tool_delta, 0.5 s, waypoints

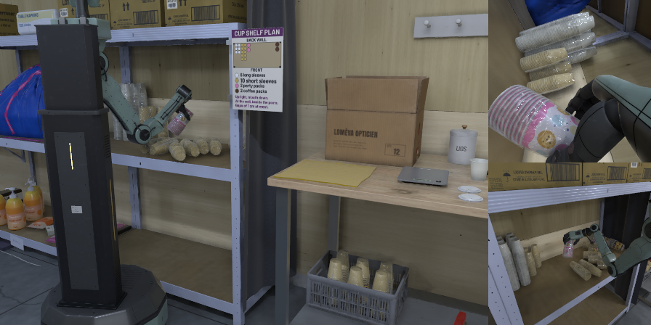R -366 305 2554, 24 73 64, -68 -34 65, 68, tips 23 0 149, 28 89 150, 5 86 149, -16 82 145. Base. Camera 1326, 0 23 97, 100 1 0

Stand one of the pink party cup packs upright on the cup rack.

R520586544472476446485t501542497i499476494m501489497r500498499
